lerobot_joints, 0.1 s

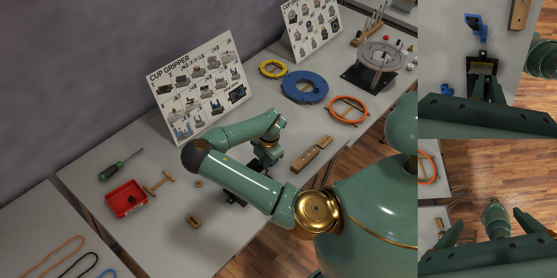R joints 143 84 -113 131 -119 129 -128, 330 -360 233, 0 0 -100, -77 -64 0, 110. L joints 111 50 -111 123 -116 91 -24, 409 209 98, 0 0 -100, -93 -38 0, 14. Torso joints 305. Base. Camera -325 598 1184, 63 -17 -76, -26 -97 0
{"right_j1.pos": 143.0, "right_j2.pos": 83.9, "right_j3.pos": -113.1, "right_j4.pos": 131.1, "right_j5.pos": -118.8, "right_j6.pos": 129.2, "right_j7.pos": -128.3, "right_grip.pos": 100, "left_j1.pos": 111.4, "left_j2.pos": 50.4, "left_j3.pos": -111.0, "left_j4.pos": 122.9, "left_j5.pos": -115.9, "left_j6.pos": 91.0, "left_j7.pos": -24.1, "left_grip.pos": 13, "t1.pos": 305.4, "forward.pos": 0.0, "left.pos": 0.0, "turn_left.pos": 0.0}

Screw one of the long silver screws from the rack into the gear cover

{"right_j1.pos": 142.5, "right_j2.pos": 83.9, "right_j3.pos": -113.4, "right_j4.pos": 131.1, "right_j5.pos": -118.8, "right_j6.pos": 128.6, "right_j7.pos": -128.0, "right_grip.pos": 100, "left_j1.pos": 108.9, "left_j2.pos": 50.8, "left_j3.pos": -108.7, "left_j4.pos": 122.8, "left_j5.pos": -117.6, "left_j6.pos": 92.5, "left_j7.pos": 2.3, "left_grip.pos": 13, "t1.pos": 307.9, "forward.pos": -0.1, "left.pos": 0.1, "turn_left.pos": 0.0}
